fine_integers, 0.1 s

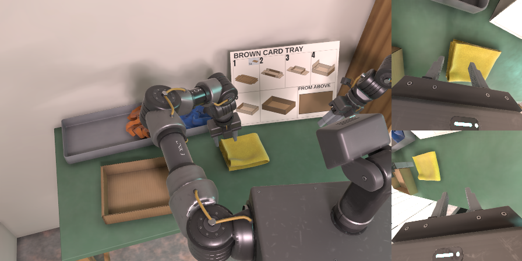R 561 -185 160, -2 50 -86, 29 -82 -49, 41. L 576 161 72, 3 -11 -99, 20 -97 11, 59. Base. Camera -242 295 1203, 61 -2 -79, -6 -100 -2
56104,-18457,15998,-25853,-3850,-736,4075,57604,16147,7209,30159,3135,249,5853,0,0,0

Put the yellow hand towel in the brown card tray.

56089,-18435,16009,-25860,-3851,-740,4075,57031,16143,7780,29579,3077,324,5842,0,0,0
